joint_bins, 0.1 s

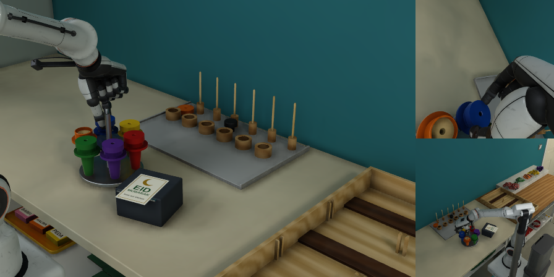R joints -17 -12 125 6 33 -45, 523 177 133, 12 -11 -99, 77 64 2, 27, tips 20 33 176, 22 99 177, 9 64 89, -14 61 79, -31 60 72. Torso joints 426. Base. Camera -351 -1011 779, 66 61 -44, 68 -73 0

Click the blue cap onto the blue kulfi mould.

128 128 129 129 126 128 23 128 128 128 128 128 128 128 128 128 128 128 128 128 128 128 128 128 128 128
